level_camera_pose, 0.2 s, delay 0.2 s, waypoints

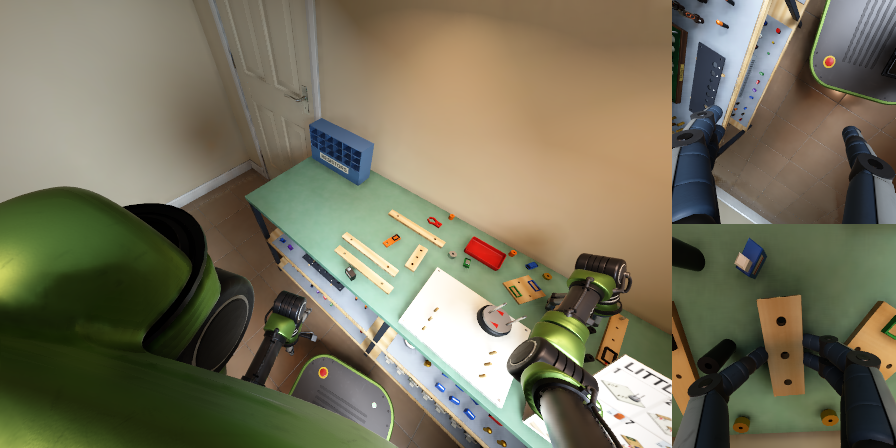R 730 752 211, 0 100 0, -75 0 66, 34, tips 0 -25 145, 12 26 146, -12 26 146. L -133 872 189, 8 97 24, -31 26 -91, 126, tips 0 75 145, 12 -74 147, -12 -74 147. Base. Camera 1577, 0 79 61, 100 0 0
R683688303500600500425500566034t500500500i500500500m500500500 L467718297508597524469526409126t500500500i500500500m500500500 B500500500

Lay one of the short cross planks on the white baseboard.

R682663303500600500425500566020t500516495i500486497m500486497 L467718297508596525469527409126
